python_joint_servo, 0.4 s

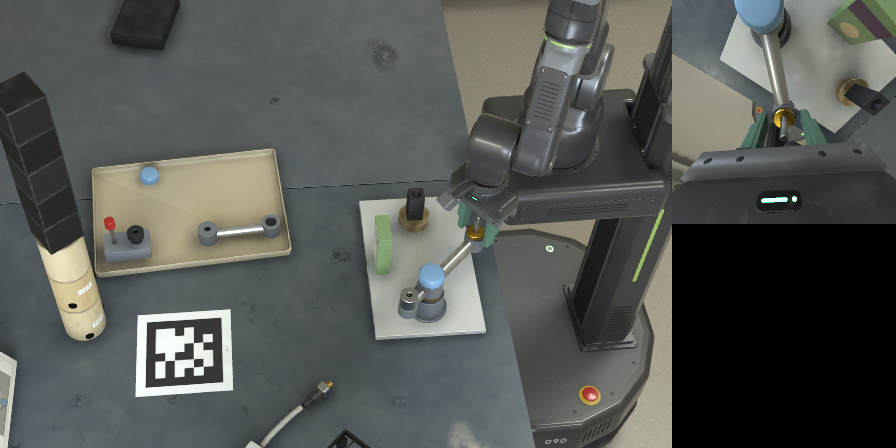R joints -61 30 129 0 20 23, 239 192 871, 0 0 -100, 62 -79 0, 46. Torso joints 472. Base. Camera 616 1306 2353, -7 -61 -79, -99 10 1
arm.servo_j([-1.068, 0.528, 2.252, 0.005, 0.358, 0.398])
arm.gripper.move(0.046)
torso.move(0.472)
base.move(0.000, 0.000, 0.000)

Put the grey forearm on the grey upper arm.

arm.servo_j([-1.070, 0.409, 2.233, 0.004, 0.495, 0.401])
